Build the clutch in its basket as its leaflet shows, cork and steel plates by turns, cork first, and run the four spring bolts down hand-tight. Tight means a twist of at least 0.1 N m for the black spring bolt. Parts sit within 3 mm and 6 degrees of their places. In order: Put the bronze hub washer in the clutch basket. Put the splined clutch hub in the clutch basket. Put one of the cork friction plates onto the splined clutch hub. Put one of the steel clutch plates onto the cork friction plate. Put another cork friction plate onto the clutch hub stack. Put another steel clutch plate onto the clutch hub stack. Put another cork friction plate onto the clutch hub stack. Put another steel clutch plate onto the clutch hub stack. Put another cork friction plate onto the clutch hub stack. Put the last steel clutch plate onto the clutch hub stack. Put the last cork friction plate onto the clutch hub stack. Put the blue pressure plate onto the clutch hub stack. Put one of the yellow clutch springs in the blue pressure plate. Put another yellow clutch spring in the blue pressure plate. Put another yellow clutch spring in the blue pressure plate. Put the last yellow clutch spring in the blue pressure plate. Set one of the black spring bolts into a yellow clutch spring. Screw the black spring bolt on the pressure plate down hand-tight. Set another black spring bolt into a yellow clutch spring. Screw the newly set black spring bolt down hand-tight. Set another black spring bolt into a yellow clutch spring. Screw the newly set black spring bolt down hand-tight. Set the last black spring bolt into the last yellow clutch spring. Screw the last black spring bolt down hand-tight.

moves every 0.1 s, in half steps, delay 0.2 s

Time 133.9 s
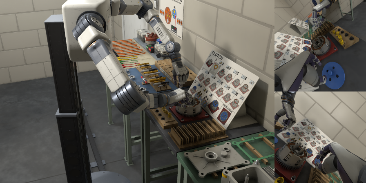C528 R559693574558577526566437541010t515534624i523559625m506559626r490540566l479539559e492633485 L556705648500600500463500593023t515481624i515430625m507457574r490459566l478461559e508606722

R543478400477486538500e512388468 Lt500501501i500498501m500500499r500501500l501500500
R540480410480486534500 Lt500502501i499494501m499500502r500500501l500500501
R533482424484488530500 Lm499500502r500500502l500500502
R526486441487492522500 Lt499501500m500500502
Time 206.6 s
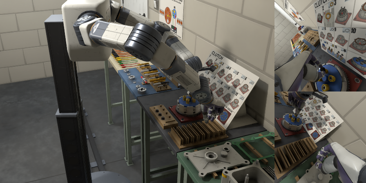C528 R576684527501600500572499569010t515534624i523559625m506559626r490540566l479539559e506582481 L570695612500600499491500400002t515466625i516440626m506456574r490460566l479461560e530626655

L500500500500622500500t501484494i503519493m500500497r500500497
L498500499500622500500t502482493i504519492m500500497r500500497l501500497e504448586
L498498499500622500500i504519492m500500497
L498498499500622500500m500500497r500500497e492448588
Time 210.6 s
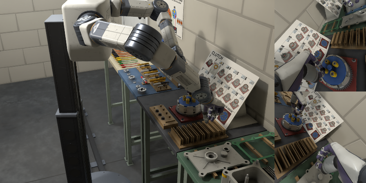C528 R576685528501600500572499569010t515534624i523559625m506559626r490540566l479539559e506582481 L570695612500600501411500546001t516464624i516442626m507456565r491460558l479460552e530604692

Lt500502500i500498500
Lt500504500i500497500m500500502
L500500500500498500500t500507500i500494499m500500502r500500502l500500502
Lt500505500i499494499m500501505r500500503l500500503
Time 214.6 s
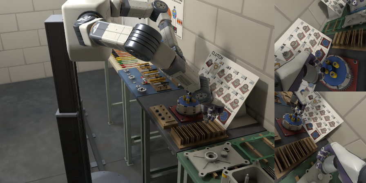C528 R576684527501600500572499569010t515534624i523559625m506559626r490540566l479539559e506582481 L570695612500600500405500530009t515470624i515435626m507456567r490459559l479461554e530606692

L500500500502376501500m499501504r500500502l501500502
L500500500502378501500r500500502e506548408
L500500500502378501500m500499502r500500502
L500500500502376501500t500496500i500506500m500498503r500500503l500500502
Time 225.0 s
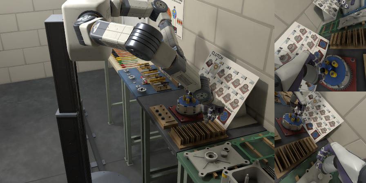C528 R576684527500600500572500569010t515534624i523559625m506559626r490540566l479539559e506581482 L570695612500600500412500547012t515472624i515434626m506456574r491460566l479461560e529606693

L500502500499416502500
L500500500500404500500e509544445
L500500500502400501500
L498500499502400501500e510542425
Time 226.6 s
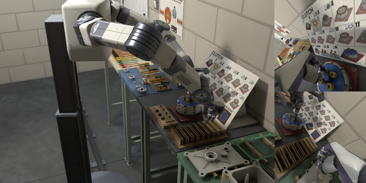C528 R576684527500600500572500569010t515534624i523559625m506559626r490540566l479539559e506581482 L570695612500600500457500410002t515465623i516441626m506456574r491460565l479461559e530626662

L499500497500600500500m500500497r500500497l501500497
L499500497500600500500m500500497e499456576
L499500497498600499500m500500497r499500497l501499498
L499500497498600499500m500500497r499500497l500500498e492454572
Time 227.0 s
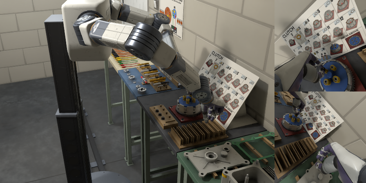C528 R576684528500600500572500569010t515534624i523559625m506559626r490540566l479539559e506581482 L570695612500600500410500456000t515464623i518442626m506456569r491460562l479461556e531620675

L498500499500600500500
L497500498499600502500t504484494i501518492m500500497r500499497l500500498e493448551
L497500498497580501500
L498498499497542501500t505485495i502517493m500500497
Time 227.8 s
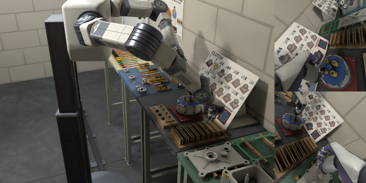C528 R576685527500600500572500569010t515534624i523559625m506559626r490540566l479539559e506581482 L570695612500600500413500548001t515465624i516442626m506456564r490460557l479460552e529605694

L500500500500474500500t500507500i499493500m500500502r500500502l500500502
L500500500500430500500t501506500i499493499m500500505l500500503e502540473
L500502500499396502500t501503500i499496499m500500505r500499505l500500503e508552447
L501500498500380500500m500500505r500500504l500500503
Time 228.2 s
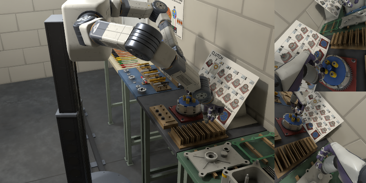C528 R576684527500600500572500569010t515534624i523559625m506559626r490540566l479539559e506581482 L570695612500600500407500538009t514470624i516436626m507456566r490460559l478460554e529607693

L501500498500378500500i499501500m500501504r500501503e512552414
L501500498502376501500m500500502r500500502
L500500500502376501500m500500502r500500502l501500502
L499500502502376501500e495546406
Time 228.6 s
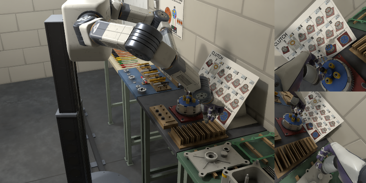C528 R576684527500600500572500569010t515534624i523559625m506559626r490540566l479539559e506581482 L570695612500600498408499461011t515472624i515434625m507457572r490461564l478460557e530617681

L499500502502376501500t500491500i500504500r500499502l501501502
L500500500502376501500
L498502499502402501500t500497500i500504500e489522428
L498502499502446501500t501497500i501505500
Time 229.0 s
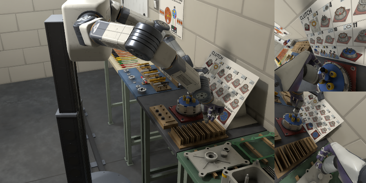C528 R576684527500600500572500569010t515534624i523559625m506559626r490540566l479539559e506581482 L570695612500600498468499405007t515468624i515436625m507457574r490460566l479461559e530626664

L499500502502482501500t500503500
L499500502500496500500t500501500i500501499
L500500500500524500500t501494498i501507497m500500499r500500498l500500499
L501500498500570500500t502485496i502514495m500500497r500500497l500500497
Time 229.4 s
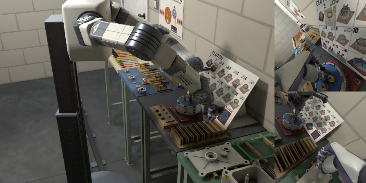C528 R576685527500600500572500569010t515534624i523559625m506559626r490540566l479539559e506581482 L570695612500600500502500400003t515466624i516439626m507457574r490460566l479461560e528629654

L503498499501606498500t502482493i503518493l501500497e513472575
L500498500501620498500m500500497r500500497
L500498500500622500500t502484494i503518493m500500497r500500497l501499497e510454589
L500498500500622500500m500500497
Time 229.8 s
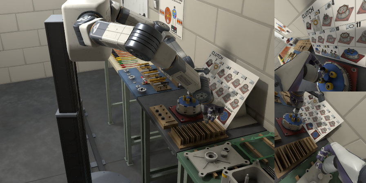C528 R576685527500600500572500569010t515534624i523559625m506559626r490540566l479539559e506581482 L570695612500600500463500407000t515463623i516440625m507456572r490460564l479461557e529627662

L500498500500622500500m500500497r500500497l500500498e499448592
L499498497500622500500m500500497r500500497l500500498
L499498497499624502500e490444583
L499500497497622501500m500500497r499499497l500499498e489438573
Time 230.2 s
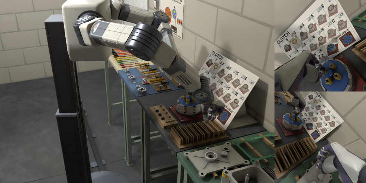C528 R576684528500600500572500569010t515534624i523559625m506559626r490540566l479539559e506581482 L570695612500600501403500475000t515464623i516441625m507456568r491460560l479461554e530618679

L499498497497598501500
L499498497498552499500
Lt501491497i501509497
Lt499500500i500500501m500500501r501501501l500501501
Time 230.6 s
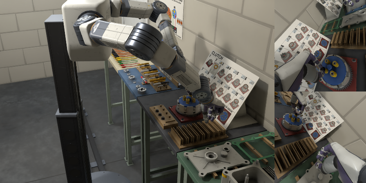C528 R576684528500600500572500569010t515534624i523559625m506559626r490540566l479539559e506581482 L570695612500600501411500546000t515464623i516441625m507456565r490459557l479460552e529607693

Lt500502500i500498500
L498500499t500504500i500496500
hold
hold
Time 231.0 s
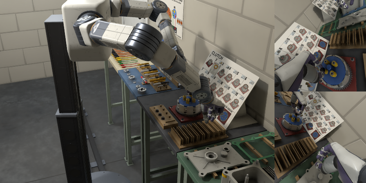C528 R576684527500600500572500569010t515534624i523559625m506559626r490540566l479539559e506581482 L570695612500600500412500548003t514466624i516440625m507456565r491460558l478461553e529606694

L500500500500498500500t501503500m500501503r500500502l501500502
Li500499500m499500505r499499505
L500500500i499498500l500499504
L500500500500492500500t500502500m500500502r499501503l500500503
L500502500499454502500t500501501m500500502r500500502l500500504e502522485
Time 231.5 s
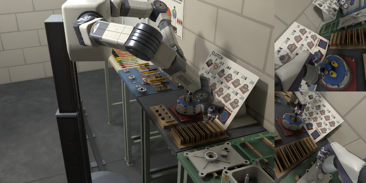C528 R576684527500600500572500569010t515534624i523559625m506559626r490540566l479539559e506581482 L570695612500600500412500547008t515470624i516436625m507457568r491460560l479461554e529606694

L500502500499412502500m500500502r500500502l500501503
L501500498500386500500m500500502r500500502l500500502e510556436
L501498498500378500500m500500502r500500502
L501498498503376499500m500500502e509552407
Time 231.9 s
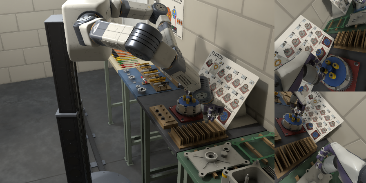C528 R576684528500600500572500569010t515534624i523559625m506559626r490540566l479539559e506581482 L570695612499600499402500521011t515472624i515434625m506457571r490460564l479461559e529611691

L500500500502376501500m500500502
L500500500502378501500e500546402
L498502499502376501500t500494500i500504501
L498500499502376501500e491536406
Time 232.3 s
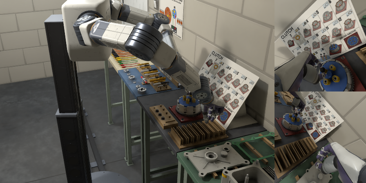C528 R576684527500600500572500569010t515534624i523559625m506559626r490540566l479539559e506581482 L570695612500600499418499443011t515472625i515434625m507457573r490460566l479461560e530621675

L498500499502384501500t500494500i501505500
L499500502502424501500t500498499i501504499
L497502501502466501500t500493498i501509498m500500499r500500499l500500499
L499500502500492500500t501487495i502515495m500500497r500500497l500500497
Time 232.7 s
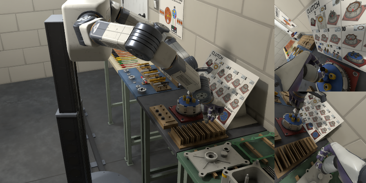C528 R576684527500600500572500569010t515534624i523559625m506559626r490540566l479539559e506581482 L570695612500600499487499401004t515466625i515438626m507457574r490460566l479461560e529629657

L500500500500506500500t502481493i503521492l501500497
L500500500500546500500t502481493m500500497r500500497
L501498498501590498500m500500497r500500497l501499498e512476563
L500498500499618497500m500500497l501500498
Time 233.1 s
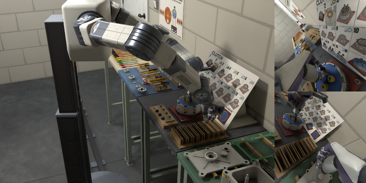C528 R576684527500600500572500569010t515534624i523559625m506559626r490540566l479539559e506581482 L570695612500600499501499400000t515464624i516441625m507457572r490460564l478461557e528630654

L500500500500624500500m500500497r500500497l500500498e511456591
L500500500500624500500m500500497r500500497l500500498
L501500498500622500500e503446593
L499500497500622500500m500500497r500499497l500499498
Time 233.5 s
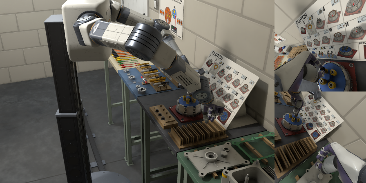C528 R576684527500600500572500569010t515534624i523559625m506559626r490540566l479539559e506581482 L570695612500600500436500423000t515464624i516441625m507457568r490460561l479460555e530624669

L499498497500622500500e492444588
L499498497499622502500
L499498497499614502500m500499498r499499499l500499499e490446559
L498498499498574499500
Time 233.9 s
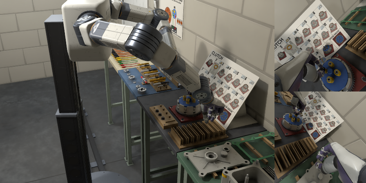C528 R576684527500600500572500569010t515534624i523559625m506559626r490540566l479539559e506581482 L570695612500600501400500496000t514464624i516441625m507456565r490459557l479459552e530614686

L499498497497532498500t502486495i502514495
Lt501495499i501505499m500501501r501500500
L499500497499498502500t500501500i500499500m500501501l500501501
Lt500503500i500497500
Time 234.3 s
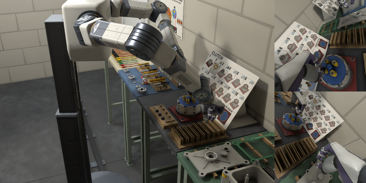C528 R576684527500600500572500569010t515534624i523559625m506559626r490540566l479539559e506581482 L570695612501600501412500548000t515464624i516441625m507455563r490459556l478458552e528607694

L501500498500490500500t500505500i499495500
L500500500500454500500t500507500i499495500m500500505r499500503l501501502e503520483
L500500500500412500500t501505500m500500504r499501504l501502503
L500500500500386500500r499501507l501501505e511554434
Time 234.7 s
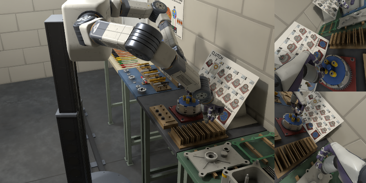C528 R576684527500600500572500569010t515534624i523559625m506559626r490540566l479539559e506581482 L570695612500600500412500547004t514466624i516439626m507456564r491459557l478459552e528608694

L500500500500378500500m499500506
L501500498500376500500r500500504l500500503e509552407
L498502499502376501500l500500502
L500500500502376501500r500500502e499546400
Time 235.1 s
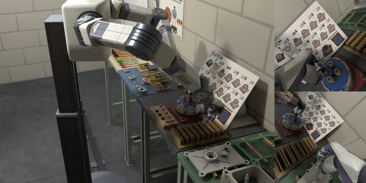C528 R576684527500600500572500569010t515534624i523559625m506559626r490540566l479539559e506581482 L570695612500600499402500480011t515472624i515434626m507457569r490460563l479461557e530617684

L499502502502378501500t500496501i501507500m500499501l500500501
L500500500502376501500
L497502501502384501500t500496500i501507500m500500501e490528415
L497502498502424501500t500494500
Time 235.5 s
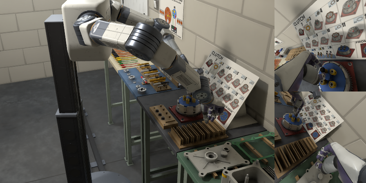C528 R576684527500600500572500569010t515534624i523559625m506559626r490540566l479539559e506581482 L570695612500600498449499414010t515471624i515435626m506457573r490460566l478461559e529626666

L498500499502466501500t500495498i501506498
Lt501489496i502513495m500500497r500500498l501500498
L500500500500506500500t501488495i502516494r500500497
L501498498500548500500t502484494i503517493m500500497l501499497
